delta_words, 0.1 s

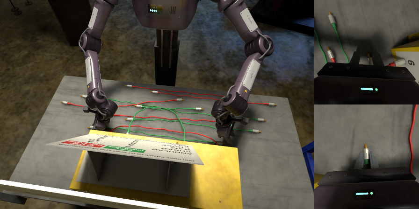R -353 939 469, -57 82 -2, -4 0 100, 16. L 345 885 377, 42 88 -24, -49 0 -87, 31. Base. Camera 956, -1 84 54, 100 1 0

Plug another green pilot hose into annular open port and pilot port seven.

R right 18 up 8 near 3 tipaway 0 close 16 L right 0 B500500500
